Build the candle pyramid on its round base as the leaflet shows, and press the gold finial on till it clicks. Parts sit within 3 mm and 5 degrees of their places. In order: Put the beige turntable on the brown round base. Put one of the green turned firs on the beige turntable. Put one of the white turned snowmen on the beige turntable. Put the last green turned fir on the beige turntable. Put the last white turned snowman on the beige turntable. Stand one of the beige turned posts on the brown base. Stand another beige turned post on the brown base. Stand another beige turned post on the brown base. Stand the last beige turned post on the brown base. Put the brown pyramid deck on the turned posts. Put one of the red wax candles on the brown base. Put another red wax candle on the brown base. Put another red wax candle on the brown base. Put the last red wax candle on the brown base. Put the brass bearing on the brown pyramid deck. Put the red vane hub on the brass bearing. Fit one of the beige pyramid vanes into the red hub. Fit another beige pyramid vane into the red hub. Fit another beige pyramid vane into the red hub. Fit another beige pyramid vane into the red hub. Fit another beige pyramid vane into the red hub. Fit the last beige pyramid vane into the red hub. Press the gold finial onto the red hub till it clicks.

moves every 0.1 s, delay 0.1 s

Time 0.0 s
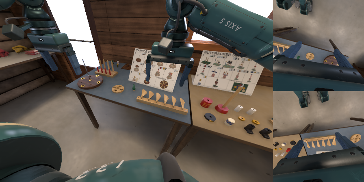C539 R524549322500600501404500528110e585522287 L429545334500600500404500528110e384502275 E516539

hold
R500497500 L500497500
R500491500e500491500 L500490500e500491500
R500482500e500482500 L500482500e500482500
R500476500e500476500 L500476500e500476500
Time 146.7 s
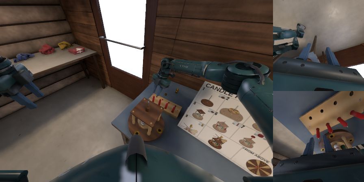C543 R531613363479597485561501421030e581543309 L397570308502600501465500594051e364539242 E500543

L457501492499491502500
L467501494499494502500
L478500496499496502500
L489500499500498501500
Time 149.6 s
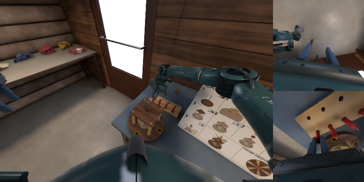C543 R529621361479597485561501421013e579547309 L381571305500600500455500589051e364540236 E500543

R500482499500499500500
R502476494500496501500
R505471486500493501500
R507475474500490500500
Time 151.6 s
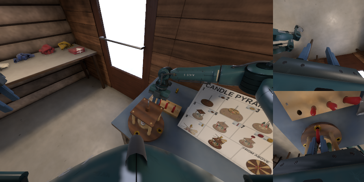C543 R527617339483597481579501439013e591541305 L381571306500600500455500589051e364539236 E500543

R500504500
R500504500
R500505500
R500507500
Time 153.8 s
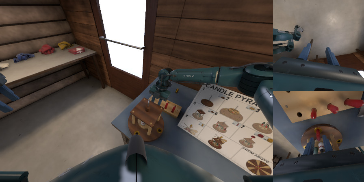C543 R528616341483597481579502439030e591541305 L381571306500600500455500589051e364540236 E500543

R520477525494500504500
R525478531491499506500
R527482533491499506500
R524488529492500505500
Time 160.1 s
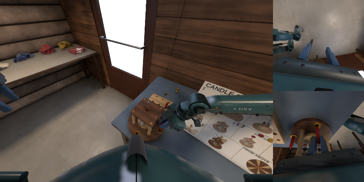C543 R531617307455589506487500401013e621541278 L381570306500600500455500589051e364539236 E500543

R500504500
R500504500
R500505500
R500506500
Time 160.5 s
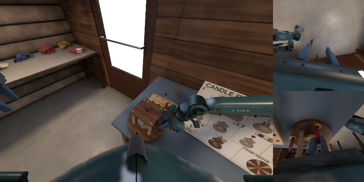C543 R530619307455589507487501401013e620542279 L381570306500600500455500589051e364539236 E500543

R500509501 L500500500
R500509501
R500507500
hold
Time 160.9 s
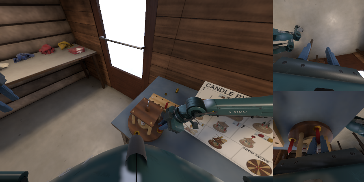C543 R530622307455589507487501401013e620544279 L381570305500600500455500589051e364539236 E500543

hold
hold
R500501500500500500514
R500501500500500500511
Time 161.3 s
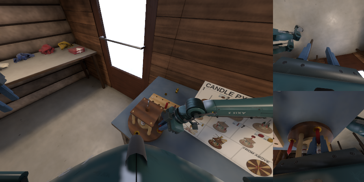C543 R530622307455589507487501401018e620544279 L381570305500600500455500589051e364539236 E500543

hold
hold
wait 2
R505491500e504492495
R509481499500500500506
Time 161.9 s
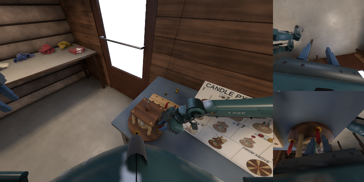C543 R531621307455589507487501401024e620543279 L381570305500600500455500589051e364539236 E500543

R511472498500498500500
R511467499500495499500
R510460501500488498500
R508457504499481497500
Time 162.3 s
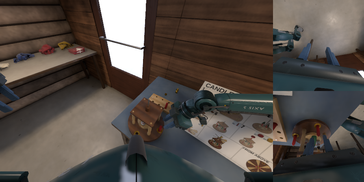C543 R536608307456590503496502400030e624538272 L381570305500600500455500589051e364540236 E500543

R508459511499476497500
R509465518500473497500
R510475525500471497500
R511484530501470496500e481488526
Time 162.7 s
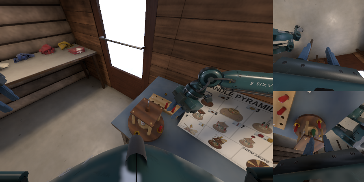C543 R540593314462592488533501406030e621532277 L381570305500600500455500589051e364540236 E500543

R510493533502470496500
R510498535502470496500
R510503535502470497500
R510506536503470497500
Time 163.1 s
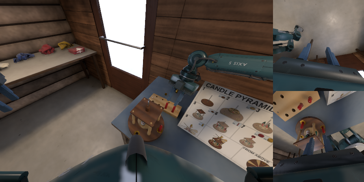C543 R544591328475594476570500429030e611530289 L381570305500600500455500589051e364539236 E500543

R510510536504470497500
R510514536504471498500
R510522535504472498500
R508529530504475499500
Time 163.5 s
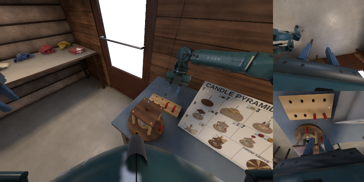C543 R548597343489596473593500464030e599533299 L381570306500600500455500589051e364539236 E500543

R506534521503480499500
R504535511503485499500
R502530503503491499500
R501521498
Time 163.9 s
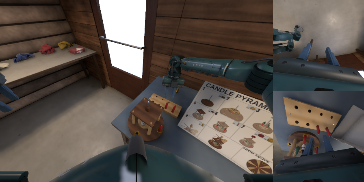C543 R550610349497597474599500487030e594540303 L381570305500600500455500589051e364539236 E500543

R500511498501499500500
R500504499
hold
hold
R499504499
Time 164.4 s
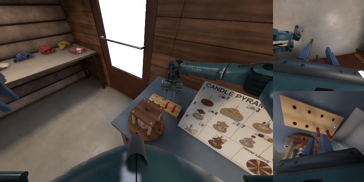C543 R550613349497597475599500488030e594541303 L381570305500600500455500589051e364539236 E500543

R499510497500500501500
R499516496
R499518495
R499518495
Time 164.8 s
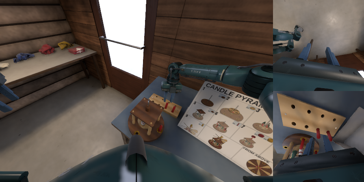C543 R549618347496597475599501488030e594544303 L381570305500600500455500589051e364539236 E500543

R500515496
R500508498
R500503499
hold
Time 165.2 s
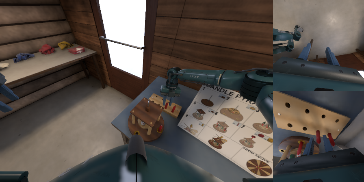C543 R549623346496597475599501488030e594546303 L381570305500600500455500589051e364539236 E500543

R500500500500500500481
hold
hold
hold
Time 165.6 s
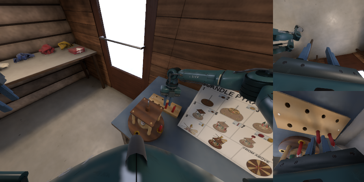C543 R549623346496597475599501488014e594546303 L381570305500600500455500589051e364539236 E500543

hold
R500500500500500500496
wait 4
R500494500500500500504e500492500
R500487500e501490500 Le500500499
R500481500
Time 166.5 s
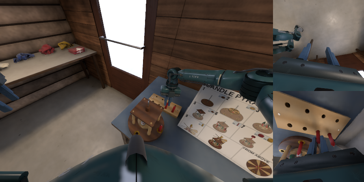C543 R549622346496597475599501488013e594544303 L381571305500600500455500589051e364540236 E500543

R500479499500498500500
R498469497500493500500
R496462491499488500500
R494458485499483500500
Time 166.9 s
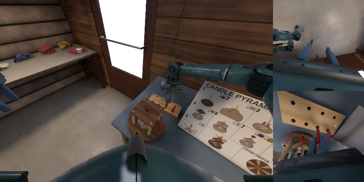C543 R548610345498597475600501494013e596537302 L381570305500600500455500589051e364539236 E500543

R492459478500478500500
R489462473500475500500
R488467471499474500500
R487472470499472500500
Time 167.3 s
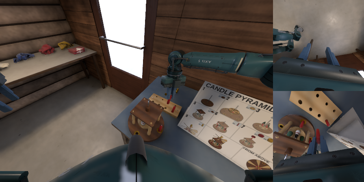C543 R545594335506597476596500527013e598529300 L381570306500600500455500589051e364540236 E500543

R486475469499471500500
R484477470499471500500e495484500
R482479471499470500500
R479481474499470500500
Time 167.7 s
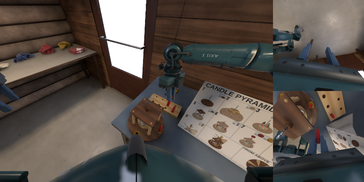C543 R539583322516597481577500564013e596523299 L381570306500600500455500589051e364539236 E500543

R476482476500470500500
R473483478500470500500
R471485481500469500500
R468487484499469500500
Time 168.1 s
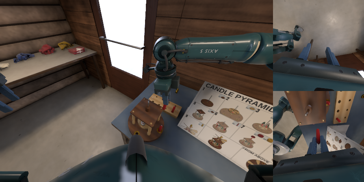C543 R528576312524597490541500591013e587519303 L381571305500600500455500589051e364540236 E500543

R466490486499470500500
R463494487500469501500e464492509
R462499488500469501500
R464509490500470500500
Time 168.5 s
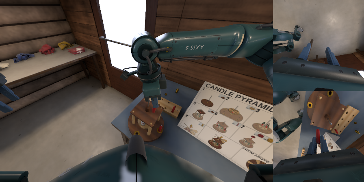C543 R514573306526597501496500600013e573516307 L381570305500600500455500589051e364540236 E500543

R467520492500471500500
R475531494500472501500
R484539496500472501500
R492544498500474501500
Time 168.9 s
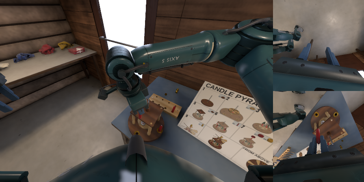C543 R501582303524596512455500589013e562522311 L381570306500600500455500589051e364540236 E500543

R496547500501475500500
R498547500501478500500
R499546500500482501500
R500539500500488501500
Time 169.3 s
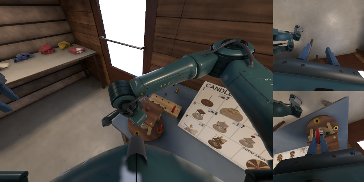C543 R500602303518596520427500568013e560533312 L381570306500600500455500589051e364540236 E500543

R500530500500493500500
R499521500500497500500
R500515500500499500500
R501508500
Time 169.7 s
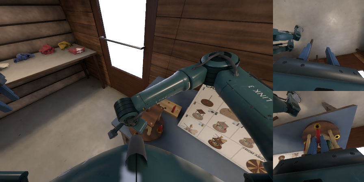C543 R499614303516596521421500561013e559538313 L381570305500600500455500589051e364540236 E500543

R500502500
hold
hold
R500502500
R500505500
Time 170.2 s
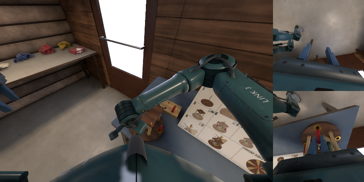C543 R499615303516596521421500561013e559539313 L381570305500600500455500589051e364540236 E500543

R500507500
R500507500
R500506500
R500504500
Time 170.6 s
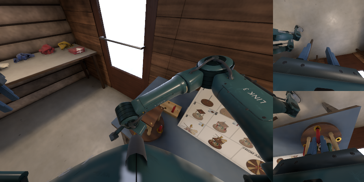C543 R499618303516596521421500561013e558541313 L381570305500600500455500589051e364540236 E500543

R500504500
R500505500
R500506500
R500508500
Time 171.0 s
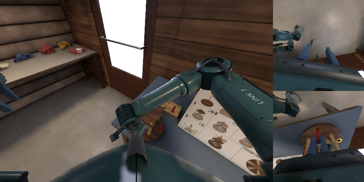C543 R499620303516596521421500561013e558542313 L381570306500600500455500589051e364540236 E500543

R500510500500500500500
R500507500
R500503500
R500501500
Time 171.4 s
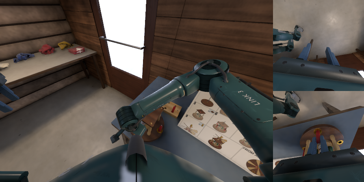C543 R499623303516596521421500561013e557543313 L381570305500600500455500589051e364540236 E500543

hold
hold
R500500500500500500514
R500500500500500500511
hold
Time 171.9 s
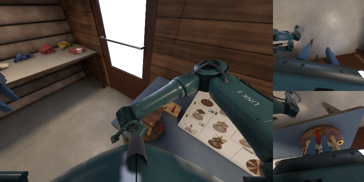C543 R499623303516596521421500561027e557543313 L381570305500600500455500589051e364540236 E500543

hold
hold
hold
hold
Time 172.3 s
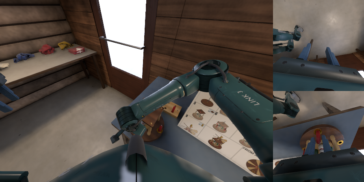C543 R499623303516596521421500561024e557543313 L381570305500600500455500589051e364540236 E500543

R498490498
R497478496500501500506e497484500 Le501500500
R496466495500504500500
R498457496500508500500
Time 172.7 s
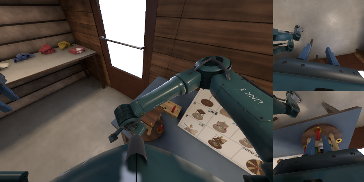C543 R498615301517596521422500563030e557538313 L381570305500600500455500589051e364539236 E500543

R504451498500514500500
R512451500500520500500
R524460503499524500500
R535471507499527500500
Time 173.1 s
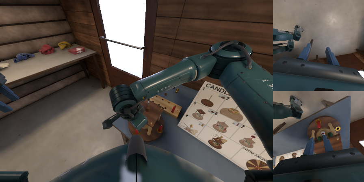C543 R503595301521596516441499581030e563528312 L381570306500600500455500589051e364539236 E500543

R543487509500528499500
R545499510500529499500
R544506512500530500500
R542508515500531500500
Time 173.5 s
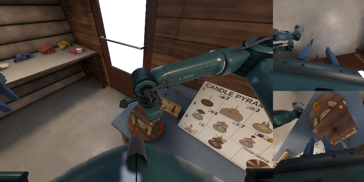C543 R522593306525597506480499598030e582527307 L381570305500600500455500589051e364540236 E500543

R539509519500531499500
R537509522500530499500
R535510525500530500500
R532510529500530500500e521503488
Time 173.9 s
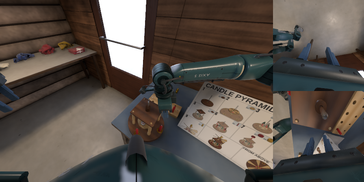C543 R537596315525597494525500597030e596531301 L381570305500600500455500589051e364539236 E500543

R529509533500529500500e513503492
R527509537501528500500
R526512539501526499500
R525515539501524499500
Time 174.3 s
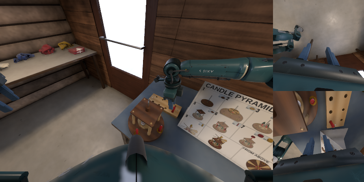C543 R549601330520597484562500578030e600534299 L381570306500600500455500589051e364540236 E500543

R523520534501520500500
R521526526501515500500
R514526513500508500500
R507521503500503500500
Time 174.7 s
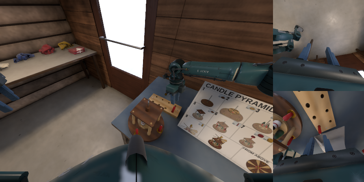C543 R558610341516597480579500562030e599539299 L381570305500600500455500589051e364539236 E500543

R502512499
hold
hold
hold
R500504499501500500500
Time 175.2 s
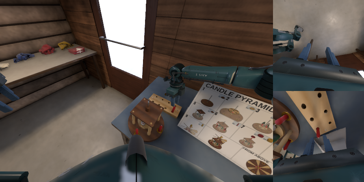C543 R558614341516597480579500561030e600541299 L381570305500600500455500589051e364539236 E500543

R500510498
R502515497501500500500
R503518496
R503518496
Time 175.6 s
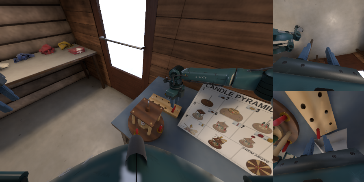C543 R559618340515597481579499561030e601543299 L381570305500600500455500589051e364539236 E500543

R502515497
R501508498
hold
hold
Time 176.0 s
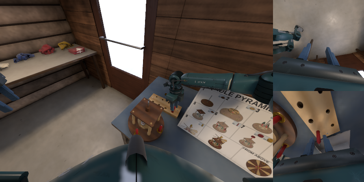C543 R559623339515597481579499561030e601545299 L381570305500600500455500589051e364539236 E500543

R500500501500500500481
hold
R500500500
hold
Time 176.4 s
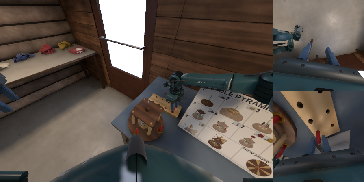C543 R559623339515597481579499561014e601545299 L381570305500600500455500589051e364539236 E500543

R500500500500500500496
R500500500
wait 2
R500493500500500500504
R500486500
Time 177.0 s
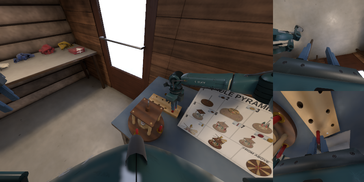C543 R559623339516597481579499561013e601544299 L381570305500600500455500589051e364540236 E500543

R499480501
R495478504
R483476515500499500500
R469477527500497500500
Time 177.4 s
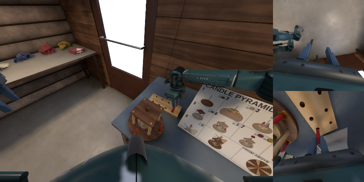C543 R558614340515597481579499561013e599541300 L381570306500600500455500589051e364540236 E500543

R459484536500496499500
R453490540500496499500
R451495539500495500500
R449496537500494500500
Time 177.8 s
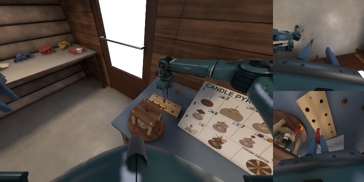C543 R540608355517597481576499565013e576541310 L381570305500600500455500589051e364539236 E500543

R444497526500493500500
R440496512501493500500
R440495494501494500500
R444496479501494500500
